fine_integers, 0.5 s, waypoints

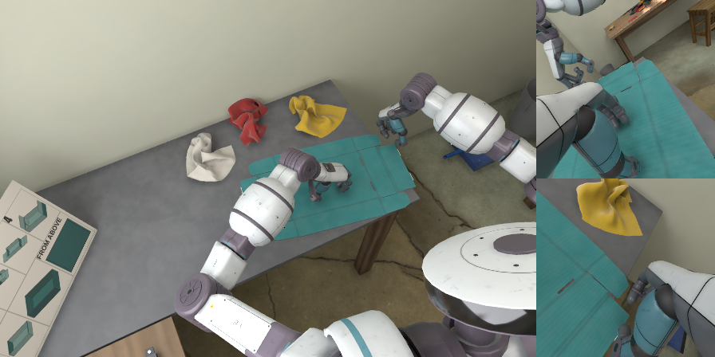R 783 -273 778, -42 -6 -90, 89 13 -43, 24, tips 24 27 133, 25 89 135, 8 55 93. L 669 -2 763, 1 0 -100, -17 99 0, 64, tips 21 -15 153, 30 -100 155, 5 -100 154. Base. Camera 47 354 2007, 51 -12 -85, -29 -96 -4
78348,-27282,77765,-18405,-21317,4799,2393,2417,2745,13302,2507,8893,13503,847,5461,9332,66933,-154,76304,-2612,31258,-50,6417,2062,-1536,15323,2988,-10018,15461,549,-9968,15425,0,0,0

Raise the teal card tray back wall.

78393,-27298,77707,-18401,-21314,4797,2384,2410,2738,13302,2474,8883,13499,848,5463,9345,64446,-3576,75804,-3162,31199,-10,5313,2148,-2415,15293,2978,-9527,15456,550,-9710,15425,-3,-9,0
